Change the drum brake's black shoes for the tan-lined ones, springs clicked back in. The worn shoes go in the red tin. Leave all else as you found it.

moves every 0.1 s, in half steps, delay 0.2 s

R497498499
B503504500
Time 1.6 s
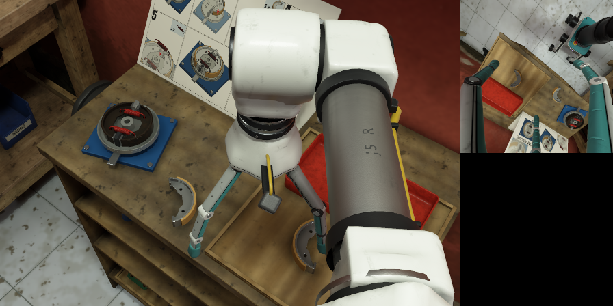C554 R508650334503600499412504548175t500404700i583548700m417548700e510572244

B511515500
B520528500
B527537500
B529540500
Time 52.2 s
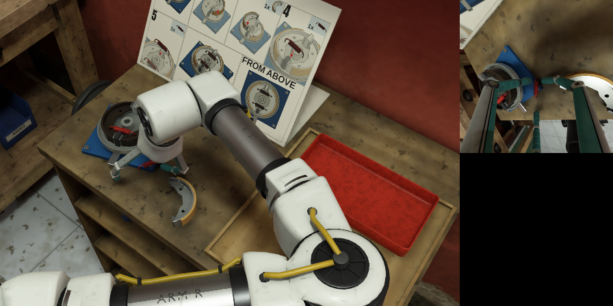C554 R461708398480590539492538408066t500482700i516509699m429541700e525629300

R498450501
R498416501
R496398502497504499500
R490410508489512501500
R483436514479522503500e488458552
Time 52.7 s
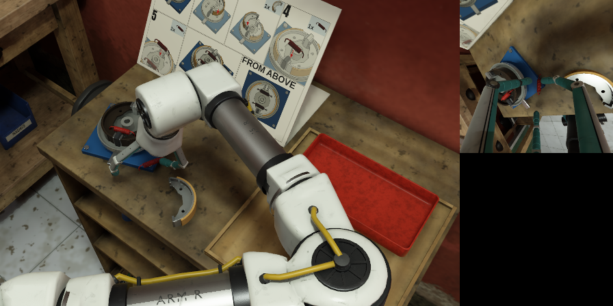C554 R461702398480590539492538408066t500482700i516509699m429541700e525627300

R478466521472530504500
R475482525470534503500
R475492525469536501500
R474496523468536499500
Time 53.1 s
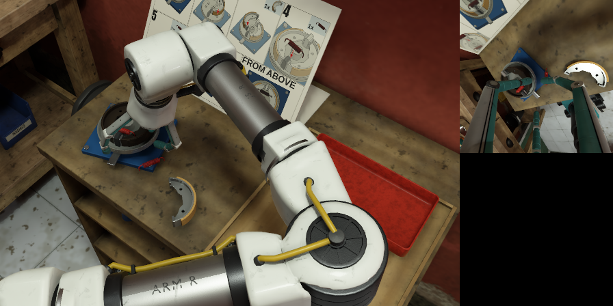C554 R460690399483593532482529406066t500482700i516509699m429541700e523620307

R474496523470536499500
R474496523470536496500
R474496523470536496500
R474496523471536493500
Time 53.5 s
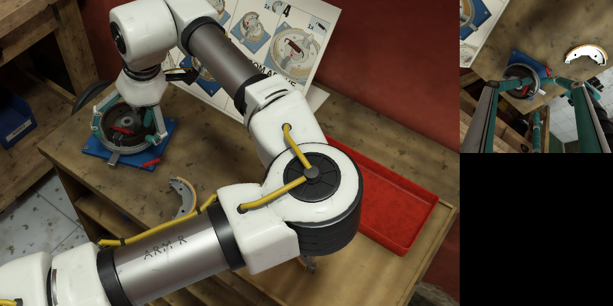C554 R456689403487598518463512408066t500482700i516509699m429541700e519616321

R474498523471538493500
R476498522473538492500
R476500522475536491500
R477502520476532490500
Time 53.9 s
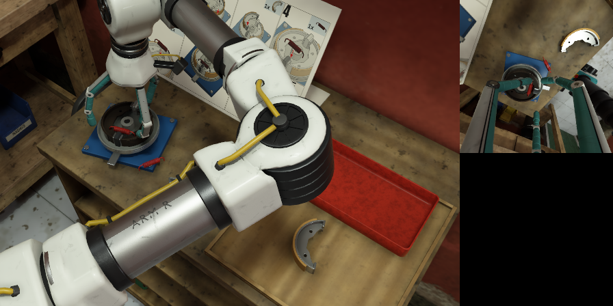C554 R453689406492600503444498417066t500482700i516509699m429541700e512613335

R481508515480526493500
R485512510485518494500
R492510507493510495500
hold
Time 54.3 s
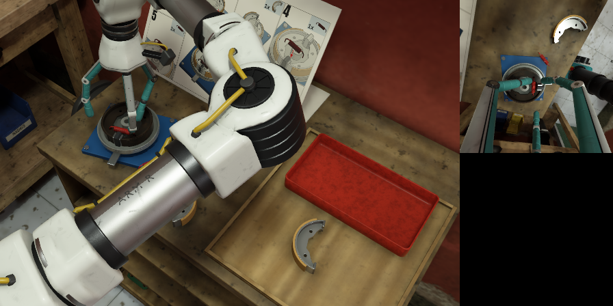C554 R449690409496599490429490430066t500482700i516509699m429541700e505611346

R497498499499502498500
hold
hold
R497498499
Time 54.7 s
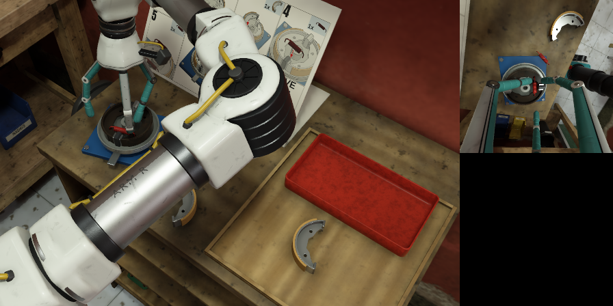C554 R449691410498599486426489434066t500482700i516509699m429541700e503612348

Rt500505500i494496500
hold
hold
hold
hold
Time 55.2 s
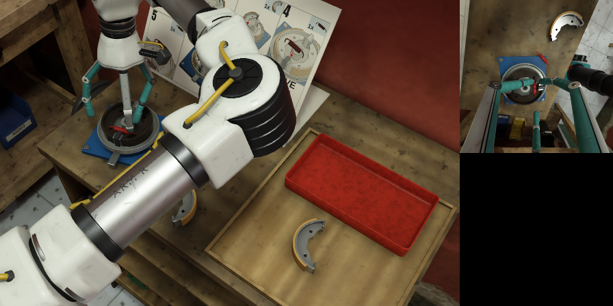C554 R449691410498599486425489434059t500487700i511506699m429541700e503612348

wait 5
R496508500e500502500
R493520499501500502500e501508502
R493528499
R495530498
R497524499
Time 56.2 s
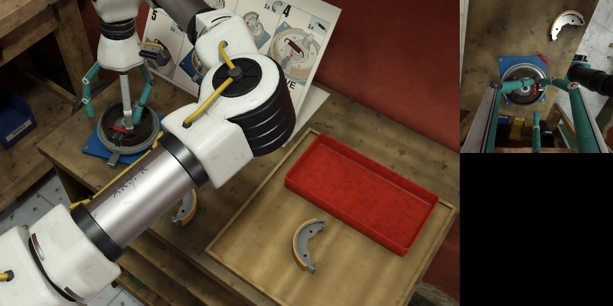C554 R449693410497599486425489434058t500487700i510505699m429541700e503612349

R497518499
R497512499
hold
hold
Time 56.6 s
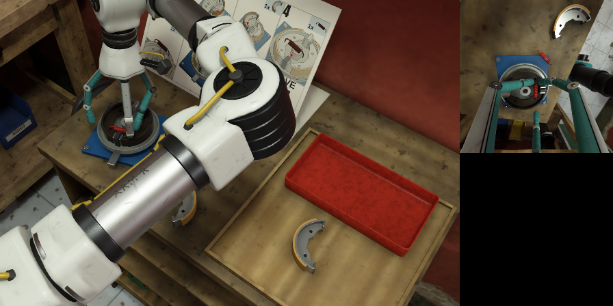C554 R448697410497599486426488434058t500487700i510505699m429541700e503614349

Rt500499500i501501502
Ri502502502
Rt500498500i503503502
Rt500514498i493496499
Rt500512500i488493497
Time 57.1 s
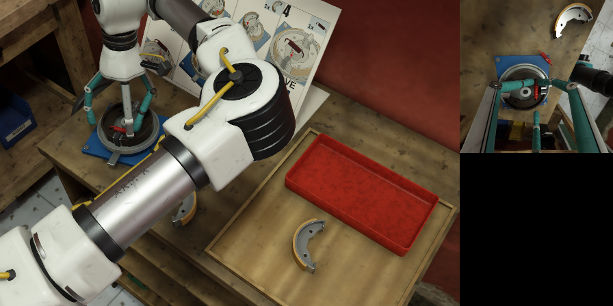C554 R448698410497599486426488434057t500487699i508505699m429541700e503614349

Rt500513499i484490495
Rt500513497i482489492
Rt500514496i482488491
Rt500515493i484488491
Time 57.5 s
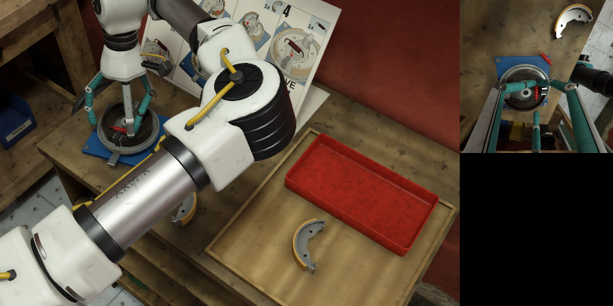C554 R449698410497599486425489434050t500494700i505504700m429541700e503614349

Ri485488491
Rt500512493i486487492
Rt500512493i487486492
hold
hold
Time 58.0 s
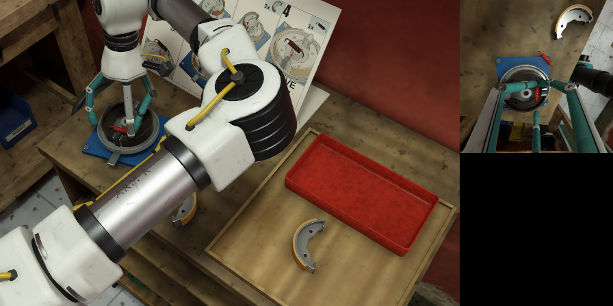C554 R449698410497599486425489434049t500495698i505504700m429541700e503614349

hold
R489494501
R488494502
R483494502
R481494503
R481494503
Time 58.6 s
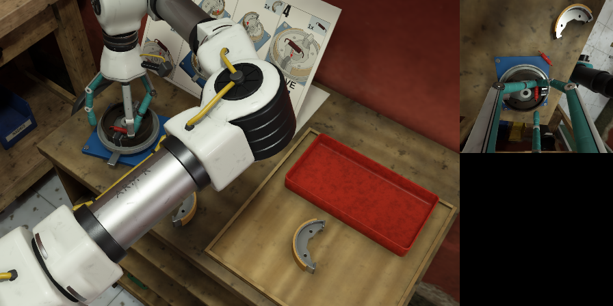C554 R449698410497599486425489434050t500495698i505503699m429541700e503614349

hold
R486494503
hold
R489494501
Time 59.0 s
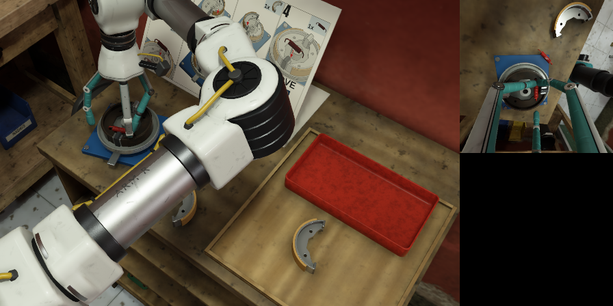C554 R448698410497599486425489434050t500494698i505502699m429541700e502614350

R494494501
R497494499
R499494498
hold
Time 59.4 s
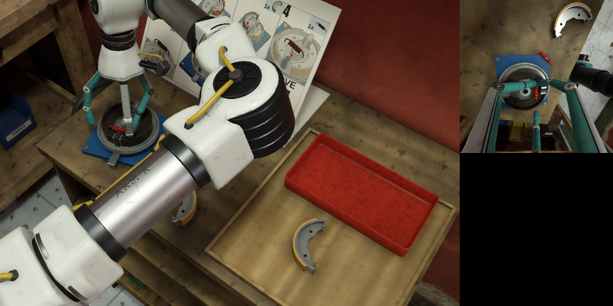C554 R448698410497599486425489434050t500494698i505502699m429541700e502614350

R497496499
hold
hold
R497496499
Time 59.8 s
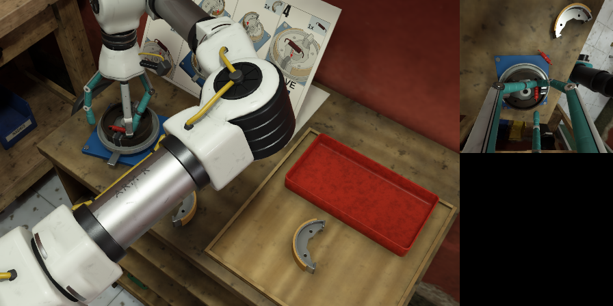C554 R448698410497599486425489434049t500495697i505503699m429541700e502614349

R500496500
R502496499
R504496498
R504496498
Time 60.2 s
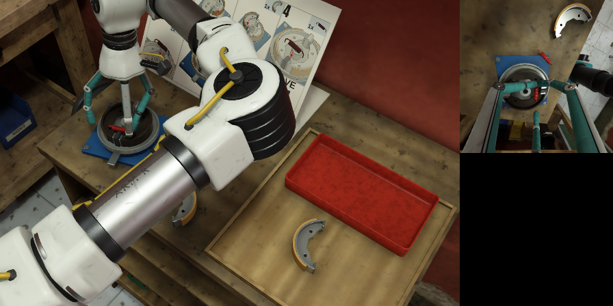C554 R448698410497599486426488434049t500496697i504504699m429541700e503614349

hold
hold
hold
hold
hold
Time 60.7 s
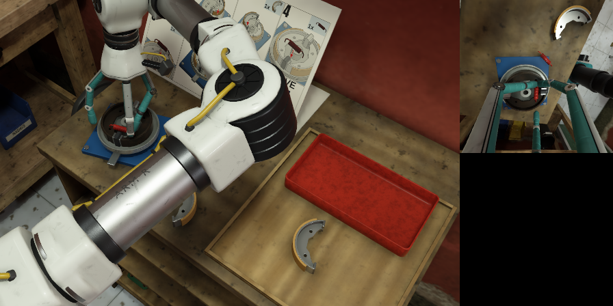C554 R449697410497599486426488434049t500497697i504505699m429541700e503614349

Rt500482503i507504500
Rt500481504i510506500
Rt500480505i511507500
Rt500489502i505503501
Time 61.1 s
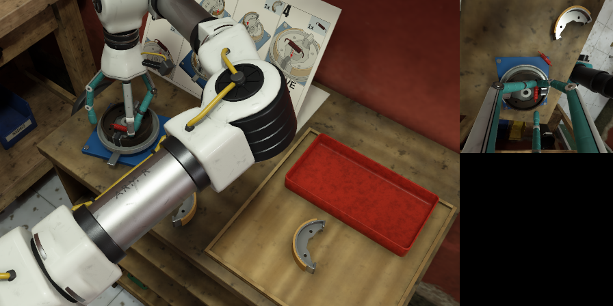C554 R449697410497599486426488434054t500489698i506504698m429541700e503614349

Rt500501500i499498501
Rt500506498i494494502
Rt500512496i491492501
Rt500505498i495496500
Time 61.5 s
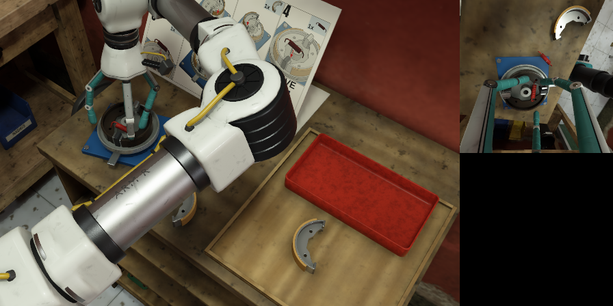C554 R449697410497599486426488434067t500476701i512508700m429541700e503614349

Rt500501500i500500499
Ri504503499
Rt500500501
hold
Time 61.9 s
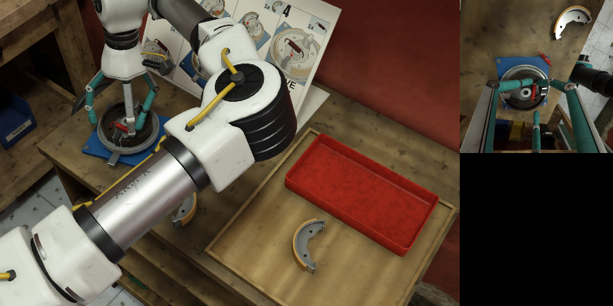C554 R449697410497599486426488434058t500484699i506503700m429541700e503614349

hold
Rt500501500
R496500502
hold
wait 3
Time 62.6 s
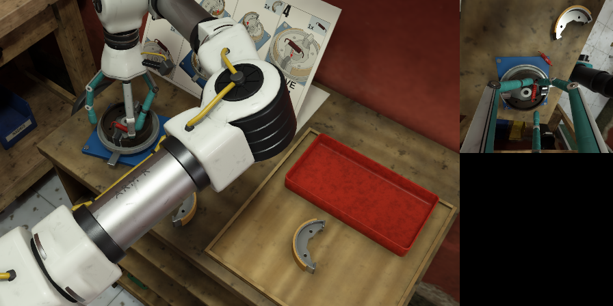C554 R449698410497599486426488434059t500485699i509505699m429541700e503614349

hold
Rt500509500i496498500
hold
Ri497498500
Rt500503500
Rt500503500
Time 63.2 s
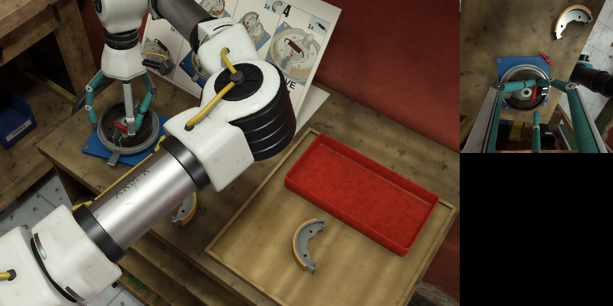C554 R449698410497599486426488434052t500493699i506504699m429541700e503614349

hold
hold
hold
Rt500500499
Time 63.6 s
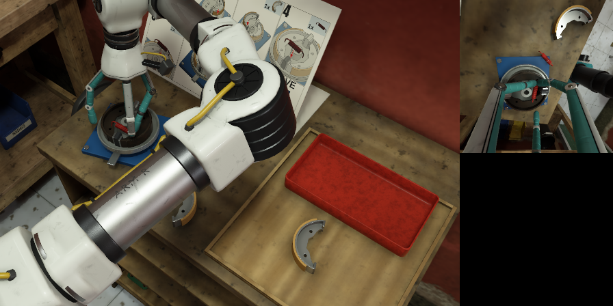C554 R449698410497599486426488434050t500494700i506504700m429541700e503614349

Rt500499499i499499500
Ri499498500
Rt500499500i499499500
hold
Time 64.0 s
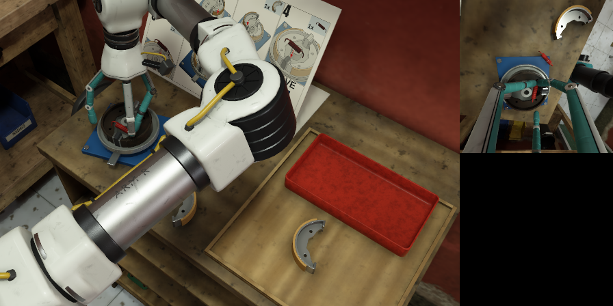C554 R449698410497599486426488434051t500494699i506503700m429541700e503614349

Ri500501500
hold
Rt500501500
hold
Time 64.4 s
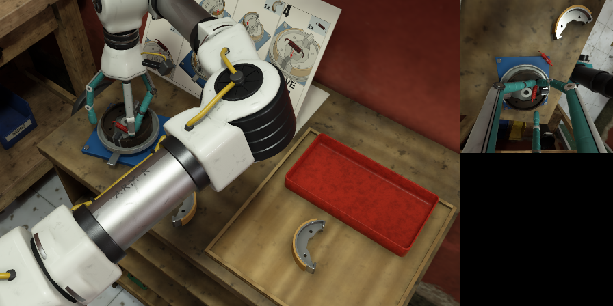C554 R449698410497599486426488434051t500493699i505503700m429541700e503614349

hold
hold
Rt500505499i497498498
Rt500507498
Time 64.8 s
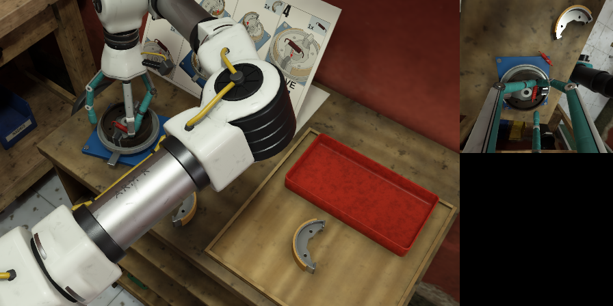C554 R449698410497599486426488434051t500493699i505504700m429541700e503614349

Rt500509498i497498498
Rt500508498i497497498
Rt500506498i495494497
R496500497t500504498i497496498
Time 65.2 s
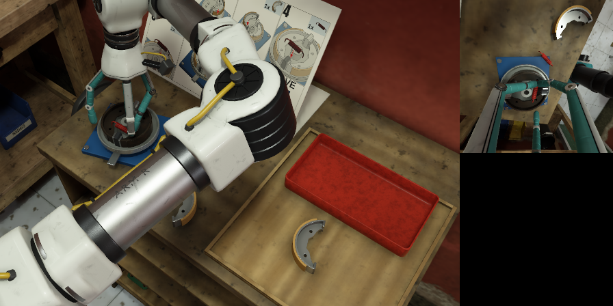C554 R449697410497599486426488434048t500498699i504504699m429541700e503614349

Rt500500499i498496499
Rt500498500
Ri498497499
Rt500499500i498497499
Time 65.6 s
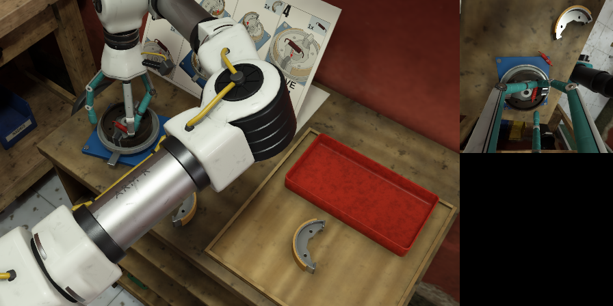C554 R449698410497599486426488434048t500497698i504504698m429541700e503614349

Ri497496498
Ri496496498
Rt500502500i495496498
Rt500503500i496497499
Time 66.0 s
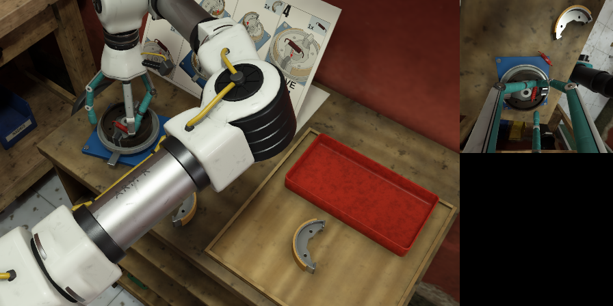C554 R449698410497599486426488434048t500495699i504502698m429541700e503614349

Ri498499500
Rt500502499i499500500
Rt500502499
Rt500503499
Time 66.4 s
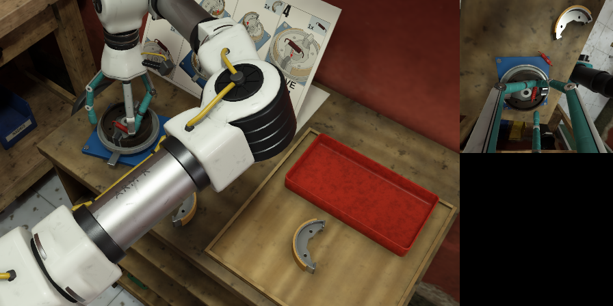C554 R449698410497599486426488434048t500495699i503502698m429541700e503614349

Ri500499500
Rt500490501i506503500
Rt500486501i510505500
Rt500486501i511507500
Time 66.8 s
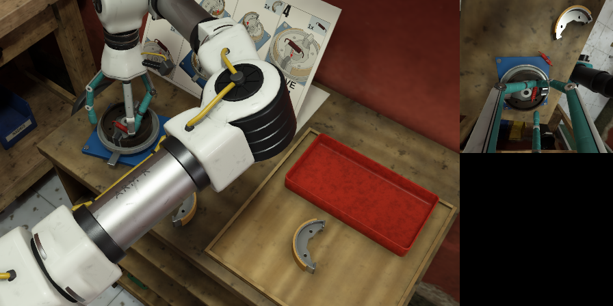C554 R449698410497599486426488434048t500496699i503502698m429541700e503614349

Rt500498500i503502500
Rt500506500i498499501
Rt500510500i494496502
Rt500505500i497498502
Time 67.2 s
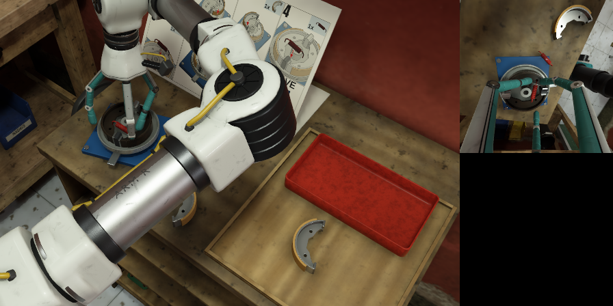C554 R449698410497599486426488434063t500483700i512507698m429541700e503614349

Rt500501500
Rt500498500
Ri501501500
hold
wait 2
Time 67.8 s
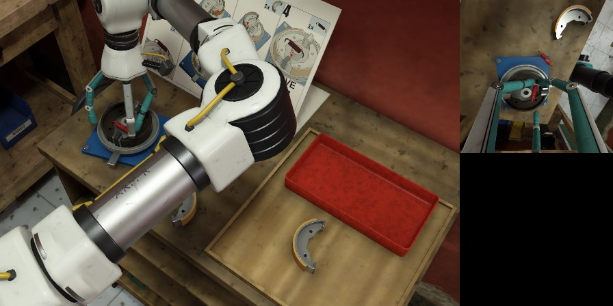C554 R449698410497599486426488434057t500489700i509505700m429541700e503614349

R496500500
R496502500501498497500
hold
R496502500
R496500500500500500500i501499500
Ri502499499
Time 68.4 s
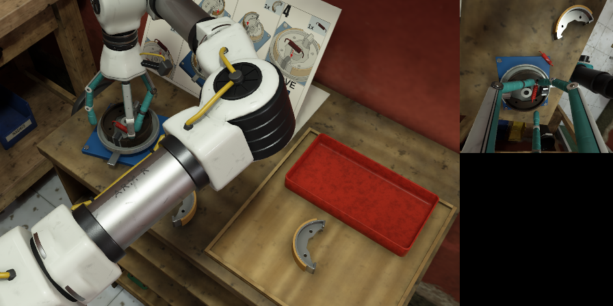C554 R449698410498599487426489434056t500489700i509506700m429541700e503614349

R497500499t500499500
Ri501500500
Rt500498500i499501501
hold
Ri499502501
Rt500498501
Rt500498502i501502501
Rt500508500i490494497
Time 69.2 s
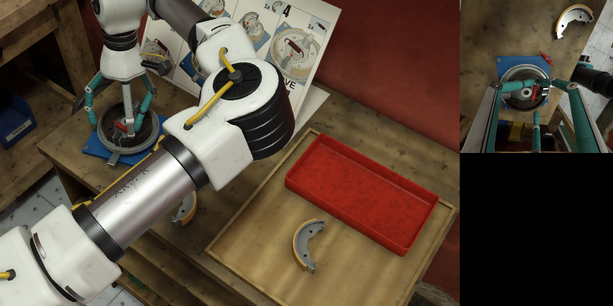C554 R449698410497599487426489434056t500489699i508506700m429541700e503614349

Rt500511500i493494498
Rt500510499i495495498
Ri497496498
Ri496493497
Ri495491496
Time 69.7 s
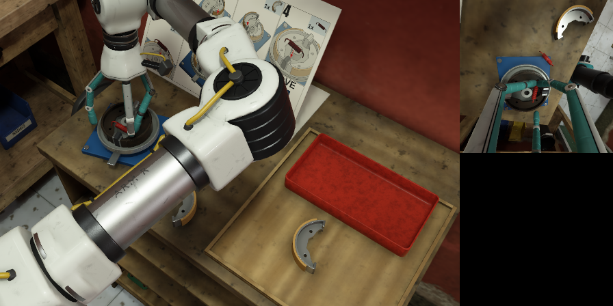C554 R449698410497599487426489434050t500495700i504504699m429541700e503614349

Ri494489495
Ri493488494
Ri492489494
Ri491490495
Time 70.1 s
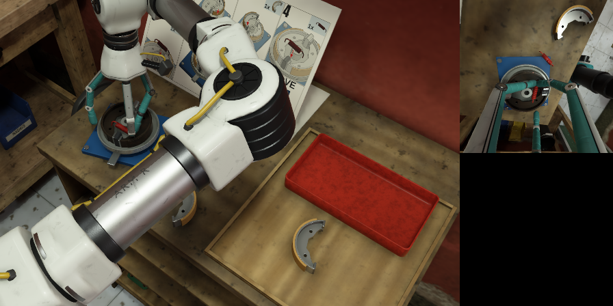C554 R449698410498599487426489434049t500495701i504502698m429541700e503614349

hold
hold
R495498498
R495496498
R495494498
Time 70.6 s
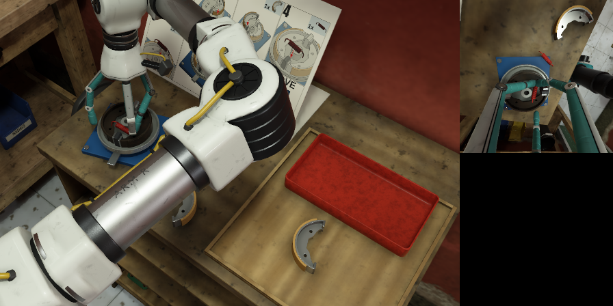C554 R449698410498599487426489434048t500494701i504500697m429541700e503614349

R495492498
hold
Ri500504502
hold
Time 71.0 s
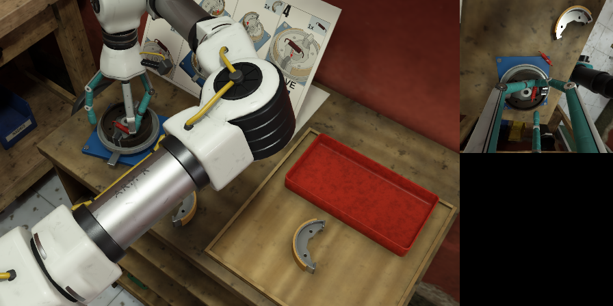C554 R449697410497599487426489434049t500494701i503498696m429541700e503614349

hold
Ri499500500
hold
hold
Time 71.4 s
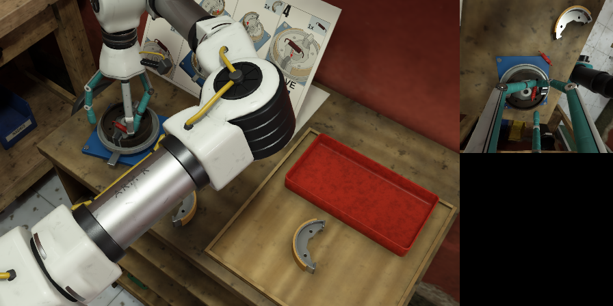C554 R449697410497599487426489434049t500495701i504503698m429541700e503614349

hold
R497480499
R496462497500496500500
R496454500502480504500
R494460501503460505500
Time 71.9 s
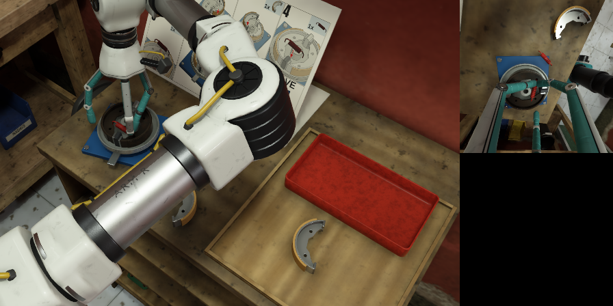C554 R449696410497599486426489434049t500496701i504504698m429541700e503614349

R492472502505438509500
R489482504508420510500
R488488502508410511500
R486492503509406513500
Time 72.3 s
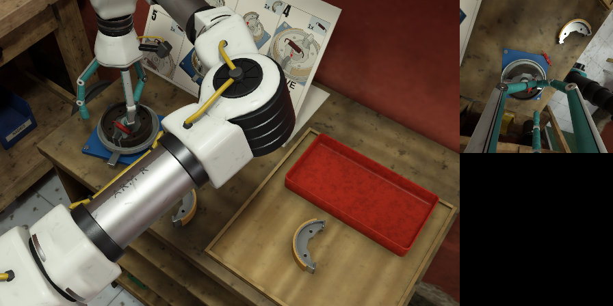C554 R448690410497599488444488418049t500496701i504504698m429541700e502612349

R487494505507406512500
R489496504507404512500e503512501
R489496504508404511500e501508502
R488496502508404511500
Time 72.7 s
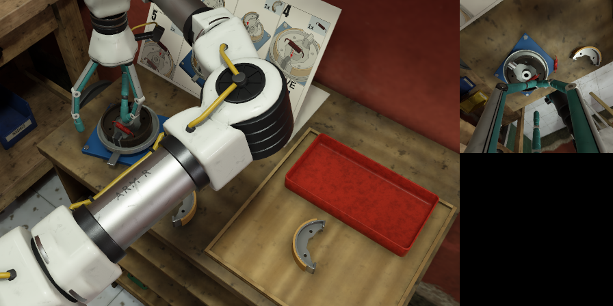C554 R446689411495599491496490401049t500496701i504504698m429541700e503614349

R487496505508404510500
R487498505508404510500
R487500505508404510500
R488498502508404510500
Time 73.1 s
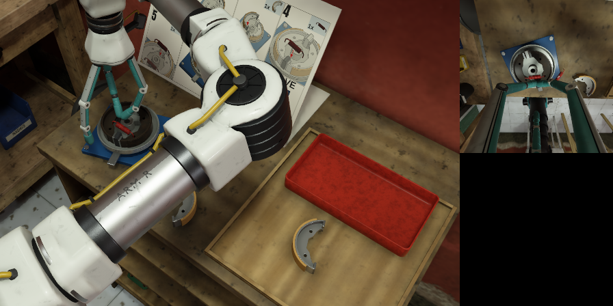C554 R445688412494600492549496413049t500496701i504504698m429541700e503615350

R489498504507404508500
R487498505507402508500
R487500505507402508500e499508503
R487500505508404507500
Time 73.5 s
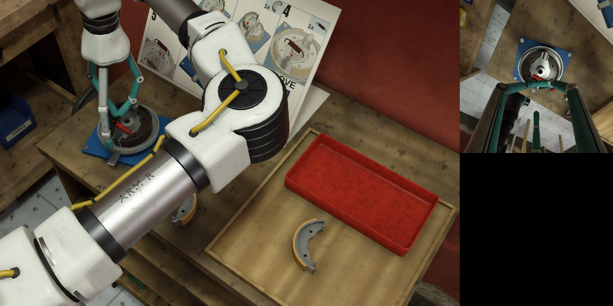C554 R443689413493599492588503452049t500496701i504504698m429541700e502618351

R488500502507404505500
R486500503507404505500
R488504502506410503500
R489508504505420504500
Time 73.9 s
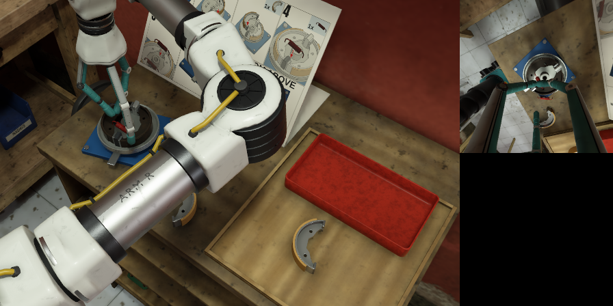C554 R441689414493600493600507507049t500496701i504504698m429541700e502619351

R492512502504440503500
R494516501503458501500
R496514500
R496508500500490500500
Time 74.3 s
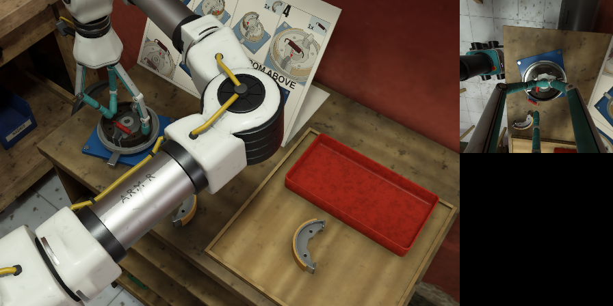C554 R440691414494600493587508548049t500496701i504504698m429541700e502621352

hold
hold
hold
Rt500493499i505502501
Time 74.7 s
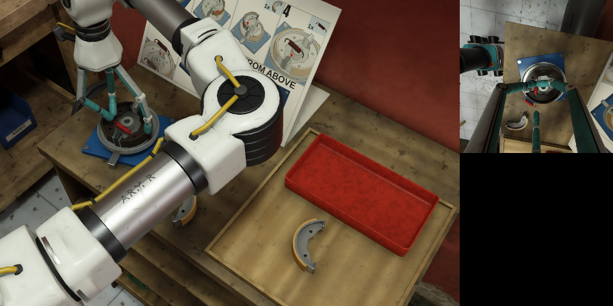C554 R440692415495600493584508554049t500496701i504504698m429541700e501623353

hold
hold
hold
hold
hold
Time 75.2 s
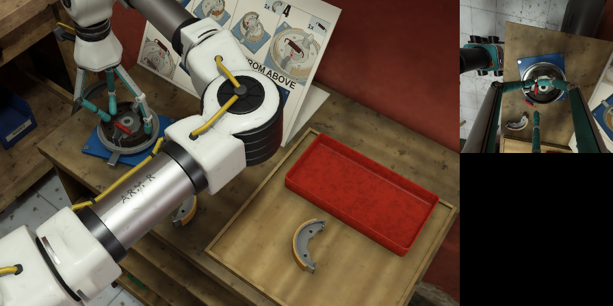C554 R440692415495600493584508554056t500489700i509506699m429541700e501623353

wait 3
R499506498502506499500
R500512500504510498500
R502518499504512498500
R500518500504510498500
R500516500
R498514501
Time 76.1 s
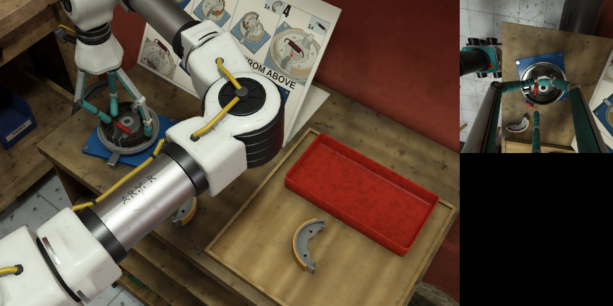C554 R440694415495600494586507551057t500489700i509506699m429541700e502623352

hold
R497504499
hold
hold
